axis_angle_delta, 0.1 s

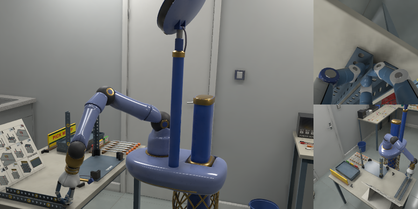R 338 475 22, 26 1 -97, -2 100 0, 0, tips 0 -8 146, 5 4 145, -5 4 146. Base. Camera -469 1615 738, 32 -93 -20, -94 -33 3

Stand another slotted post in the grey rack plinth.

position: 0.2 -1.0 1.6; rotation: -0.04 0.43 0.90 2.1; gripper: 3.9; thumb: 0.0 2.8 -2.1; index: -3.2 -1.9 -3.3; middle: 3.3 -2.0 -3.4
